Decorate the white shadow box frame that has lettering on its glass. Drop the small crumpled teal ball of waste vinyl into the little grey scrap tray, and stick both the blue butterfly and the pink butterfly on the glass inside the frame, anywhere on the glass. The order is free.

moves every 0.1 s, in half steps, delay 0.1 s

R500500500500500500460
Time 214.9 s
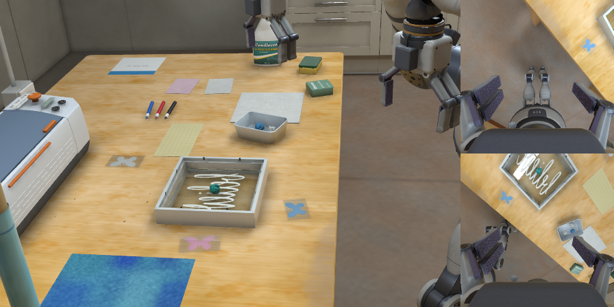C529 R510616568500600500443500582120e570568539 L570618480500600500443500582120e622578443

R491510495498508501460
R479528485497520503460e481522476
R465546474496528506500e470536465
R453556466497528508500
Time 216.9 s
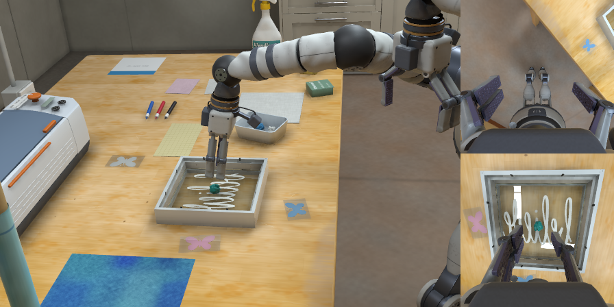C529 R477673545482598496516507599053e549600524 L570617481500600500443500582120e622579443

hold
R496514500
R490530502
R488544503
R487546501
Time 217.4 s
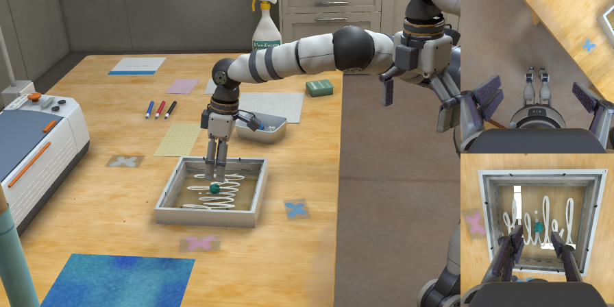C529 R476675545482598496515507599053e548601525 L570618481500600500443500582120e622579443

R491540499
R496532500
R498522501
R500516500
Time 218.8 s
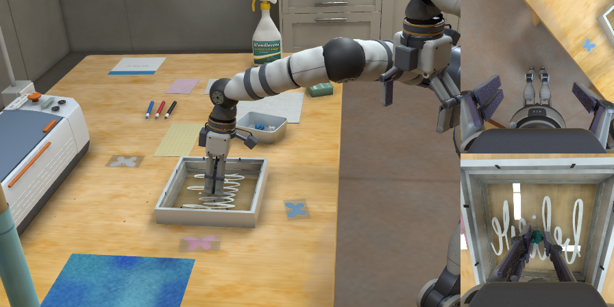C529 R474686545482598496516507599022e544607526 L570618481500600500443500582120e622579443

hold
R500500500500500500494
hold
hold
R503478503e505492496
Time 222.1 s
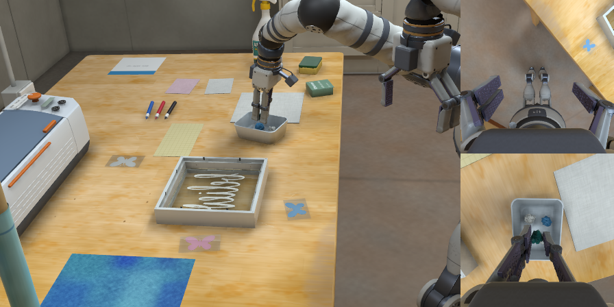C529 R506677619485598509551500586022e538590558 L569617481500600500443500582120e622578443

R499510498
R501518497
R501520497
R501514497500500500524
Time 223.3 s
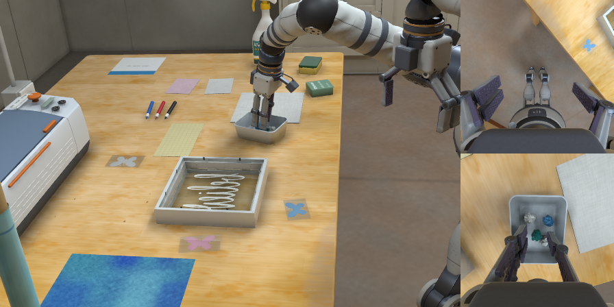C529 R506681619485598509551500586046e537591558 L570618480500600500443500582120e622578443

hold
hold
hold
hold
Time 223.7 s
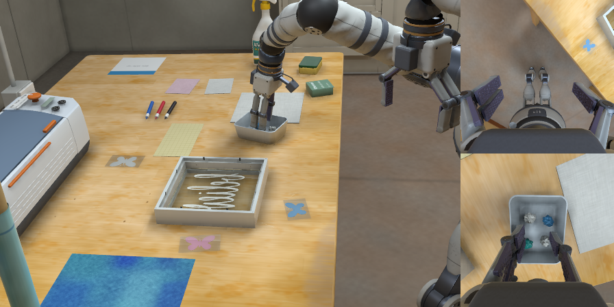C529 R506681619485598509551500586046e537591558 L570618480500600500443500582120e622578443

hold
hold
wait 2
Re503492507
Re508480518
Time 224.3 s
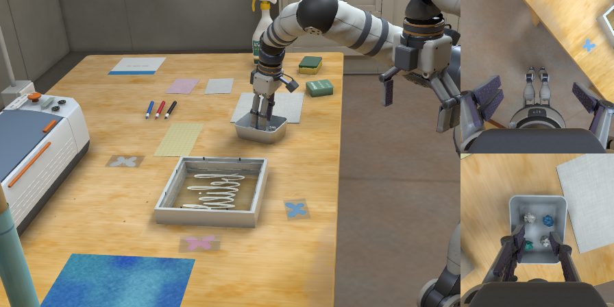C529 R506681619485598509551500586046e537591558 L570618481500600500443500582120e622578443

R500498500e512474523
R499480498e512482503
R499456494e513486484
R498432486e519480468
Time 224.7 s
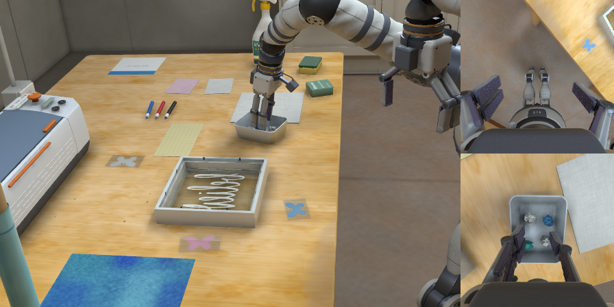C529 R506679618485598509551500586046e539587561 L570618481500600500443500582120e622578442

R500422474499500498500
R502424454498496494500
R504430433495490489500
R503448416495486487500
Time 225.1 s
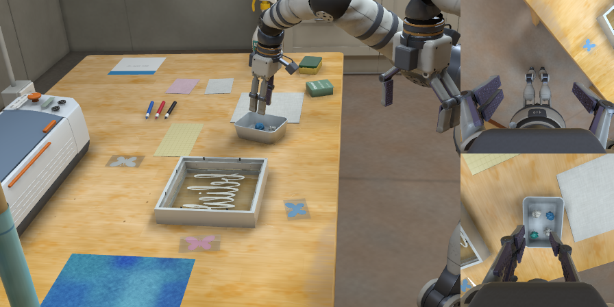C529 R506665613486599509550500586046e544582553 L570618481500600500443500582120e622578443

R506468406496486484500e526502439
R511486398496486484500e527510434
R516496393493486483500e530510437
R521502391492486486500e531508441
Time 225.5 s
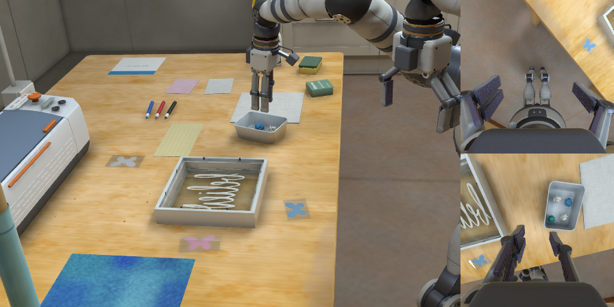C529 R508657595494600505542497591046e551582540 L569618480500600500443500582120e622578443

R521504391494486485500
R522508393494486485500
R522516393493486483500
R522520393491486484500
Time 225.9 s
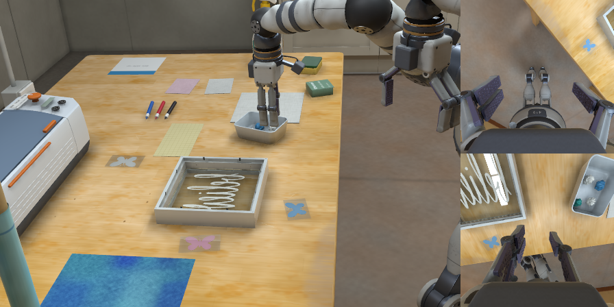C529 R511657573504600502532497595046e558583528 L570618480500600500443500582120e622578443

R520526394494486485500
R523530395494486485500
R525534396494486485500e524504479
R526538398492486486500e518490497
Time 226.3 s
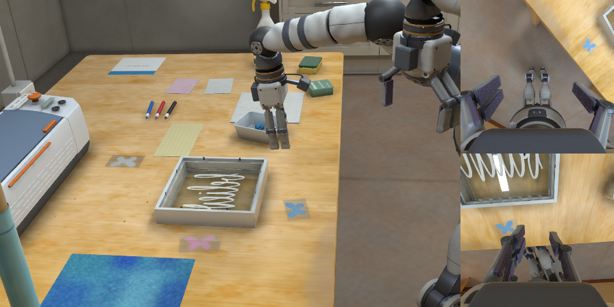C529 R516662552514599499523497597046e564587519 L570618480500600500443500582120e622578443

R528540401492486486500e510482509
R526544408492486486500e495486515
R524550414492486486500e483490520
R522554430493488488500e472500521
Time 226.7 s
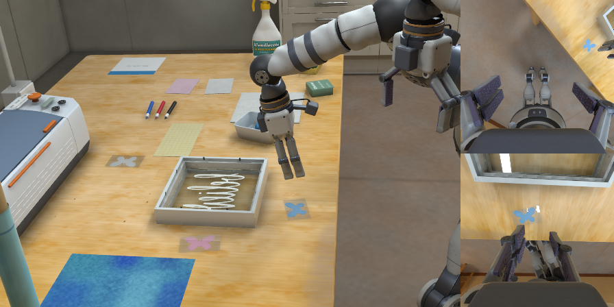C529 R521670532523597498513499599046e566585519 L570617480500600500443500582120e623578443

R519554446493490490500e467504520
R515548463495494493500e471506519
R510540478e481508510
R507526491
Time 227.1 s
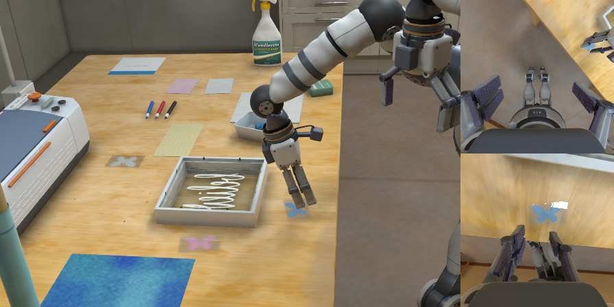C529 R524681520531595497505501600046e561586523 L570617481500600500443500582120e623578443

hold
hold
hold
R494516502500498500500
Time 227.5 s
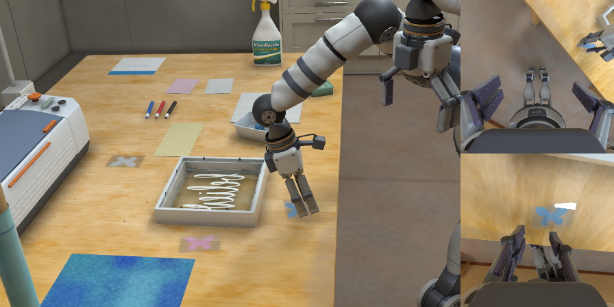C529 R525684519531595496506502600046e560587523 L570617481500600500443500582120e622578443

R490530507500496500500
R491534508500496500500
R494524507
R500516504
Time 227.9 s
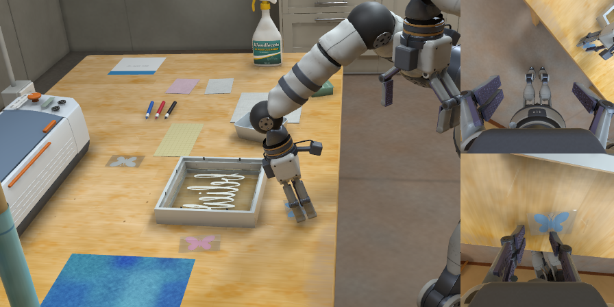C529 R524689520531595497504502600046e557590523 L569618481500600500443500582120e622578443

R499516509
R499516513
R499516518
R498516520
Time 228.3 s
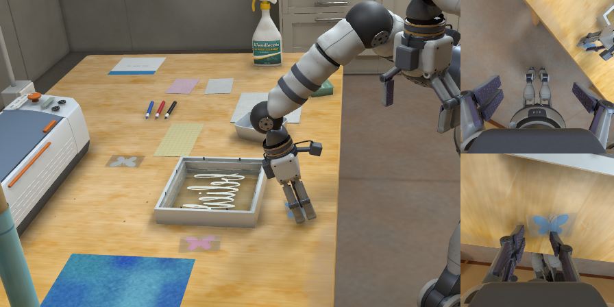C529 R524689521530595495503505600048e556589525 L570618480500600500443500582120e622578442

R499514522
R499514522508502499507
hold
hold
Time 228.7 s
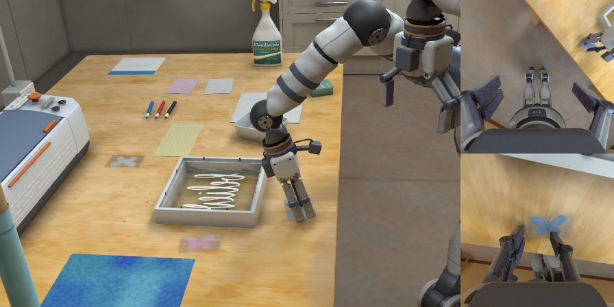C529 R523689522531595493503506600048e555588526 L570618480500600500443500582120e622579442

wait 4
R500512511
R500510511
R499508509
R499504509
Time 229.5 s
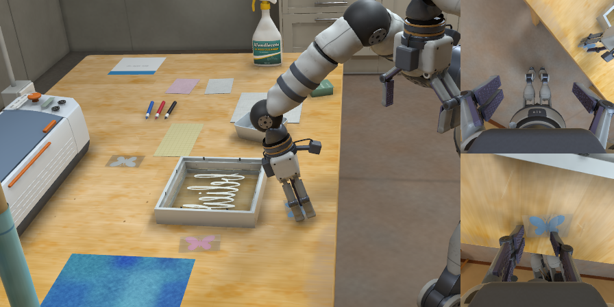C529 R523689522530595494502506600049e555589526 L570618480500600500443500582120e622578443

R499502507
R500502504
R500500504
R500500504
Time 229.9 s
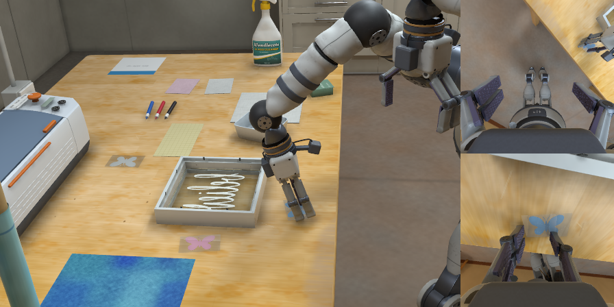C529 R523689522531595496503504600048e556589525 L570617480500600500443500582120e622578443

R500498504
hold
R498496505
hold
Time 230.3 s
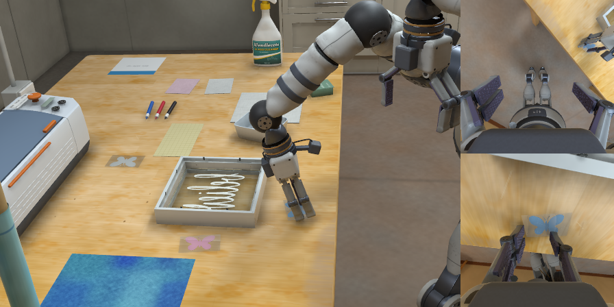C529 R523689522531595496503503600047e556589525 L570617480500600500443500582120e622578443

hold
hold
hold
hold
R499498492496496495500
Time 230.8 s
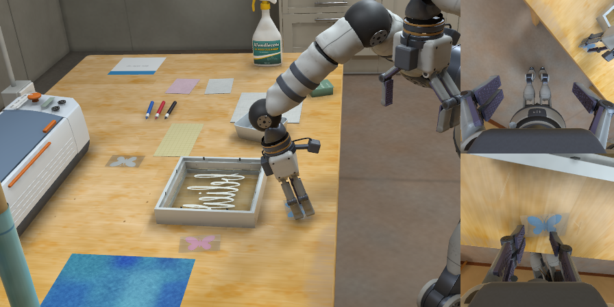C529 R523688523531595497503502600047e556589525 L570617480500600500443500582120e622578443

R496498486492492492500
R498504490
R501510497
R501510502
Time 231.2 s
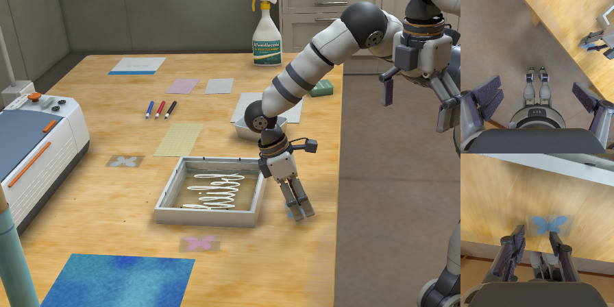C529 R523688521534594495500505600047e554590526 L569617481500600500443500582120e622578443

R499508503
R501508506
R501508508
hold
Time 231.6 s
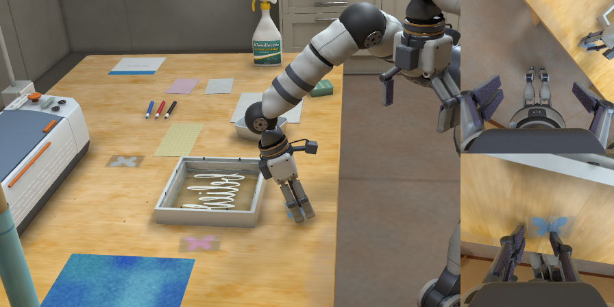C529 R523689521534594494500507600047e553590526 L570617480500600500443500582120e622578443

R500506511
hold
R501504508
R501502506
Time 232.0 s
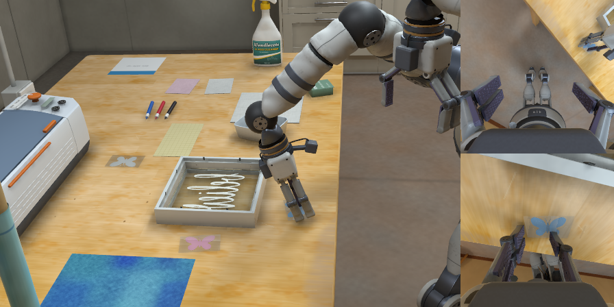C529 R523689522534594493500507600048e553590527 L570618480500600500443500582120e622578443

hold
R500502504
R499500503
hold
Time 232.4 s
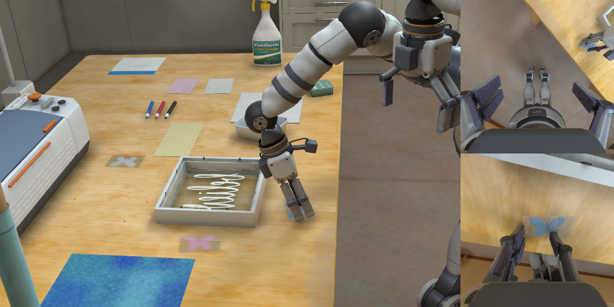C529 R523689522534594494500507600047e553590527 L570617480500600500443500582120e622578443

R498500501502500499500
R498498501
hold
R501498502
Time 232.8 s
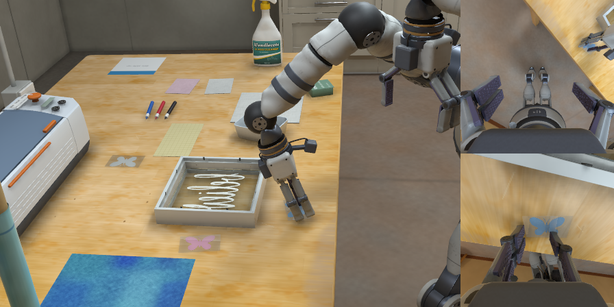C529 R523689523535594495500506600047e553590527 L570617480500600500443500582120e622578443

hold
R500500500
hold
hold
R501500493502500499500
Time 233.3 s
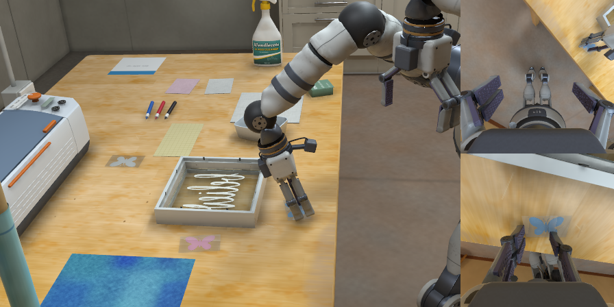C529 R523688523534594495500506600047e553590527 L570617481500600500443500582120e622578443

R502500488503500501500
R501504491503500501500
R499508498
R500512504
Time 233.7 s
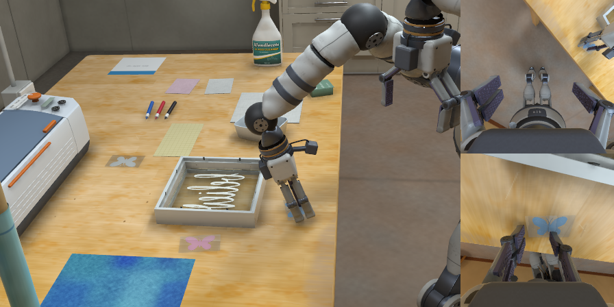C529 R523689521534594496500504600047e554590525 L570617480500600500443500582120e622578443

R499516509
R499516513
R497516519
R499516522
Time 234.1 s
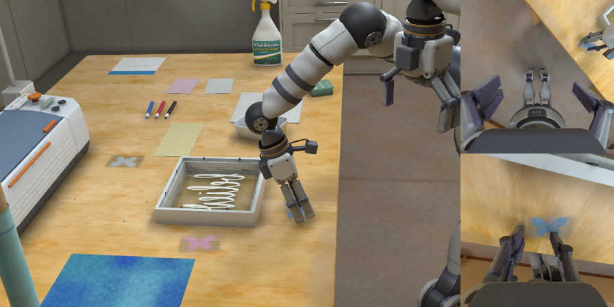C529 R523689522534594494499507600049e553590526 L570618480500600500443500582120e622578443

R498514525
R498514525508502499506
R498516520
R500516520508502499504
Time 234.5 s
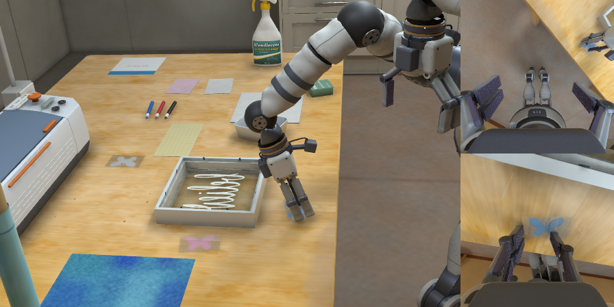C529 R523689523534594493499508600050e553590528 L570618480500600500443500582120e622579442

hold
hold
hold
hold
R501514517
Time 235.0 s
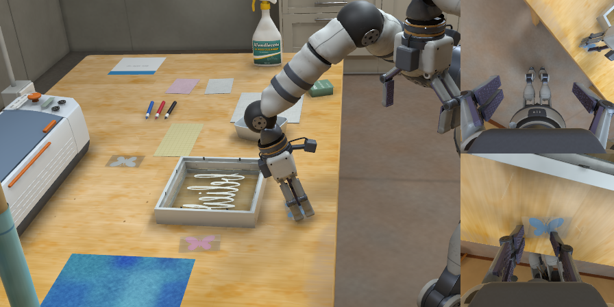C529 R523689523534594493499508600049e552590528 L570618480500600500443500582120e622578443

R501512513
R500510511
R499508509508502499508
R500508504506502499515
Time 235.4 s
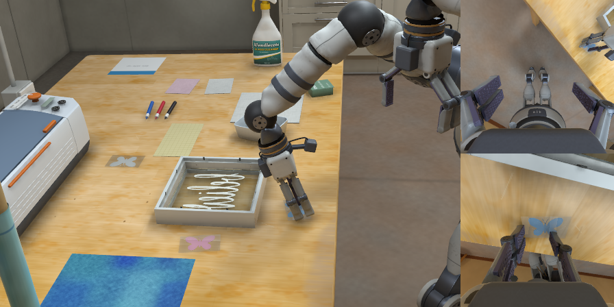C529 R522689523534594494499507600046e553589527 L570618480500600500443500582120e622578443

R500506504
R501504502
hold
R499502498502500499495
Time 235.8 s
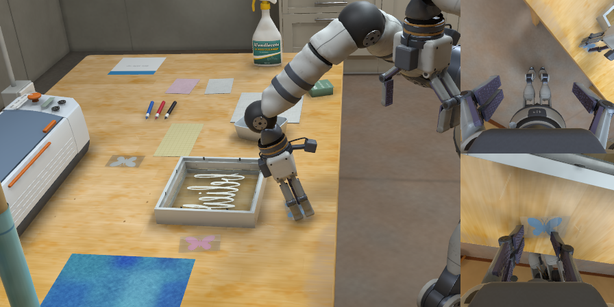C529 R523689523534594495500505600059e553590527 L570617481500600500443500582120e622578443

R500498500502500499500
R500498500
R500498500
R500496500e504502494
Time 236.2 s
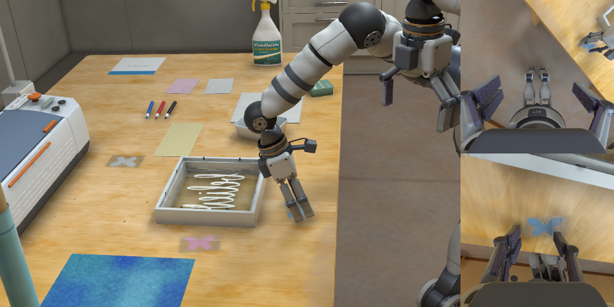C529 R522689523534594496500504600060e553590526 L570617481500600500443500582120e622578443

R500496500
hold
R500500500
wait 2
R503498497499496487500
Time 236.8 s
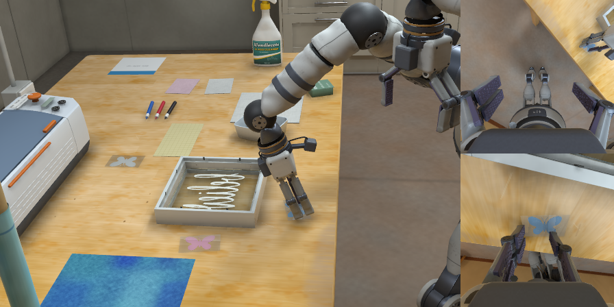C529 R522688523534594496500504600046e554590526 L570617481500600500443500582120e622578443

R504496494498492475500
R503498492497492468500
R503500492497492468500
R503506497498494479500
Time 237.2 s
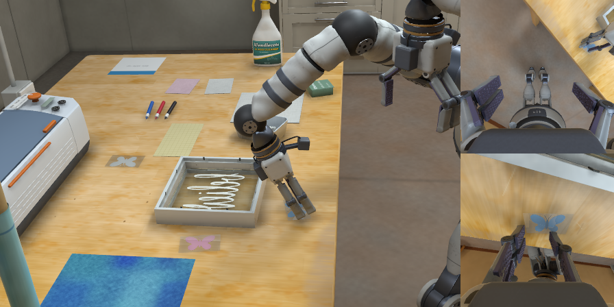C529 R523687522547588497496505600046e549595528 L570617481500600500443500582120e622578443

R503512501499498492500
R503516503
R502514506
R502516510
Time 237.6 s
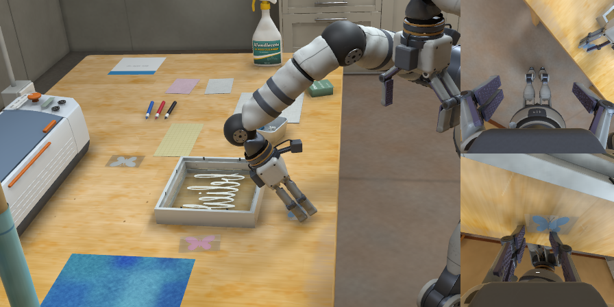C529 R523688522555584497494507600046e545599529 L570617481500600500443500582120e622578443

R500516515
R501514517
R500514520
R500514520508500499507
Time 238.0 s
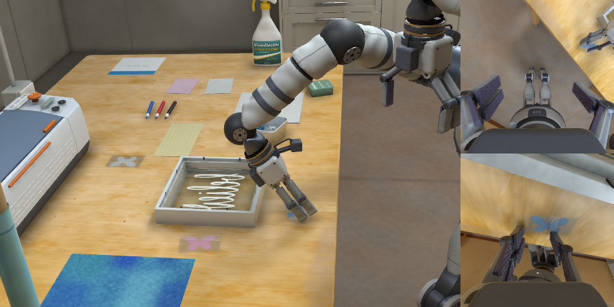C529 R523689522555584495494510599049e544599530 L570618480500600500443500582120e622579442

hold
R501512513
R500510511
R501508508
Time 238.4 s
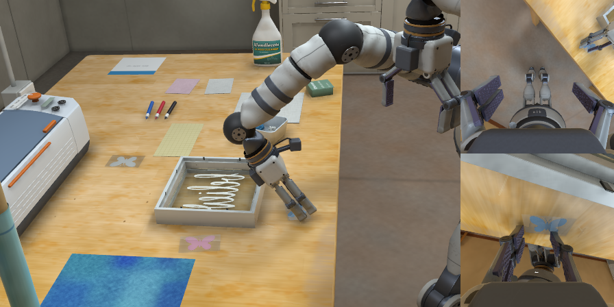C529 R523689523555583494494510599049e544599531 L570618480500600500443500582120e622579443

R501506506
R501504506
hold
R501504506
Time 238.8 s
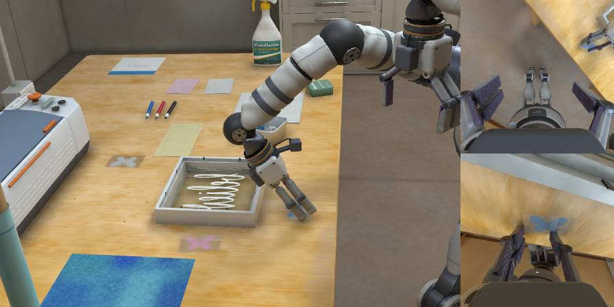C529 R523688523555583496494508599047e545599530 L570618480500600500443500582120e622579443

R501502506
hold
R501500506
hold
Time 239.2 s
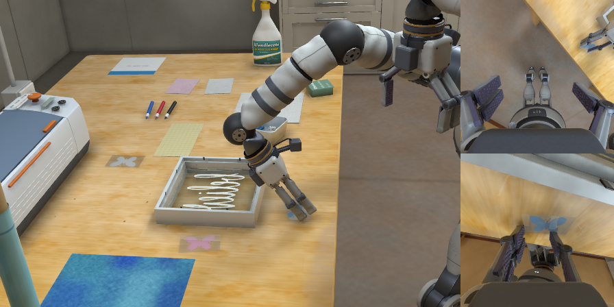C529 R523688523555583497494508600047e545599530 L570617480500600500443500582120e622578443

R501498506
hold
R502498499
hold
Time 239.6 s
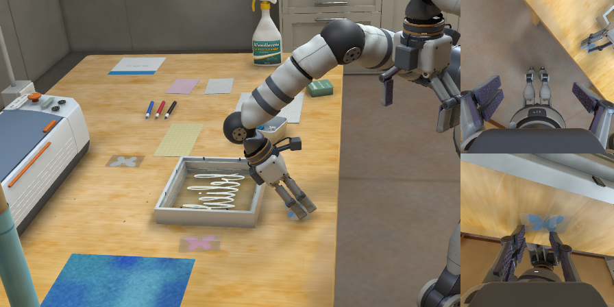C529 R523688524555583498494506600046e545599530 L570617480500600500443500582120e622578443

hold
hold
R501500491
R501500487
R500504489
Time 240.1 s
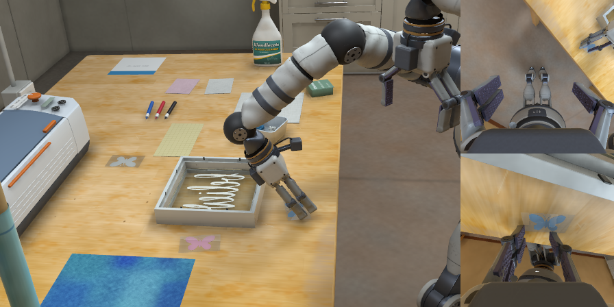C529 R523688523555583498494506600046e545599530 L570617481500600500443500582120e622578443

R501506497
R501506502
R501506506
hold
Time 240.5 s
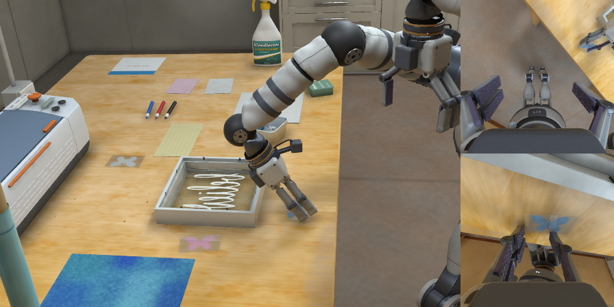C529 R523688522555583498494507600046e545599529 L570617480500600500443500582120e622578443

R501506508
R501506508
R502506510
hold
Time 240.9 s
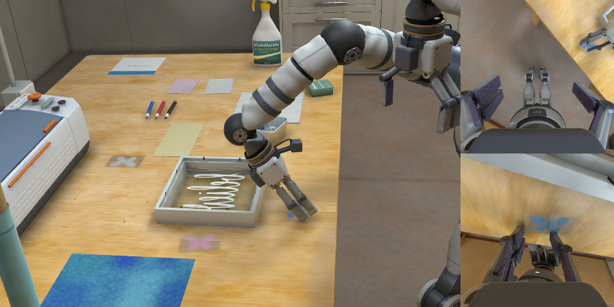C529 R523688522555584496494508600047e545599530 L570618480500600500443500582120e622578443

hold
hold
R501506508
R502506510
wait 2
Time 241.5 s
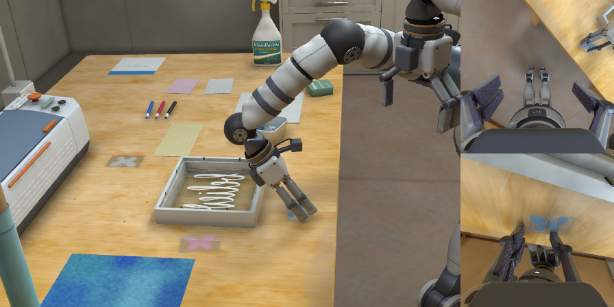C529 R523688523555584496494508600047e545599530 L570618480500600500443500582120e622578443

hold
R501506508
R500506511
hold
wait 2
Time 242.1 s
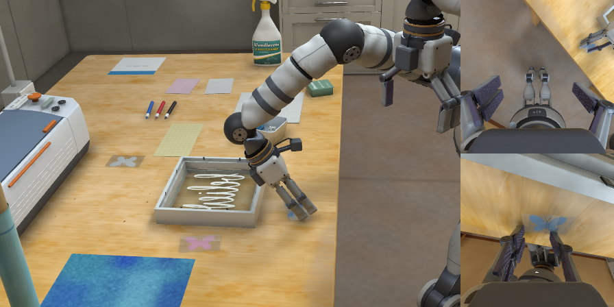C529 R523688523555583496494509599048e545599531 L570618480500600500443500582120e622578443

hold
R499506509
hold
hold
R500506511
hold
hold
R499504509
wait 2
R501502506
R500502504
hold
